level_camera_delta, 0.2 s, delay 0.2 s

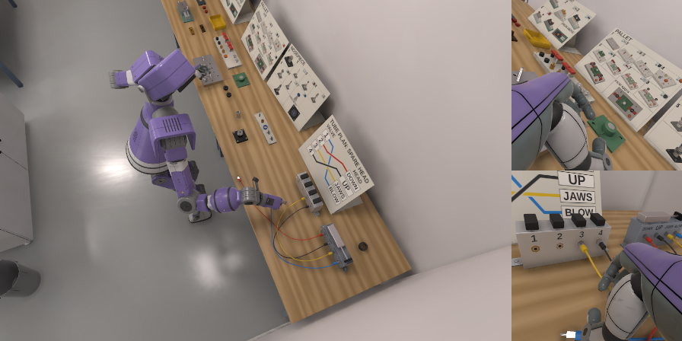R 132 1447 568, 19 92 36, 94 -6 -34, 15, tips 17 26 107, 17 68 108, 6 43 74, -10 40 66. L -242 1368 1328, 90 44 -9, -10 2 -99, 16, tips 17 -25 106, 17 -69 108, 6 -43 74, -10 -40 66. Base. Camera 1514, 2 89 45, 100 -2 0

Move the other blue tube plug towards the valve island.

R458524495507474504499i500501500m501500500r500500500 L500500500500500500501t500501500i501500500m500500499r500500500 B500500500
